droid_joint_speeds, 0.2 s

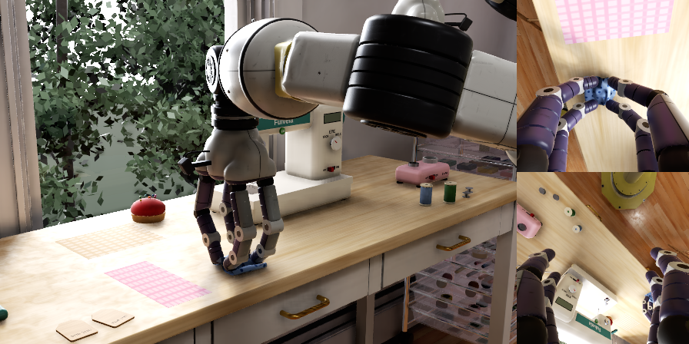R joints 125 15 -89 91 -58 98 141, 571 0 1016, 0 0 -100, -48 88 0, 202, tips 29 -117 235, 29 116 235, -29 116 235, -29 -116 235. L joints 118 49 -114 91 -73 86 15, 750 450 785, 0 0 -100, 92 -40 0, 18, tips 29 22 233, 29 -22 232, -29 -23 232, -29 19 232. Torso joints 384. Camera 139 1418 1209, 49 -84 -23, -86 -50 0

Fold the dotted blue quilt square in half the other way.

[0.00, 0.00, 0.00, 0.00, 0.00, 0.00, 0.00, 0.00, 0.000, 0.000, 0.000, 0.000, 0.000, 0.000, 0.000, 0.000, 0.000, 0.000, 0.000, 0.000, 0.13, -0.03, -0.04, -0.04, 0.09, 0.06, -0.03, 0.90, 0.000, 0.007, 0.006, 0.000, -0.010, 0.005, 0.000, -0.011, 0.004, 0.000, 0.012, 0.005, 0.000]
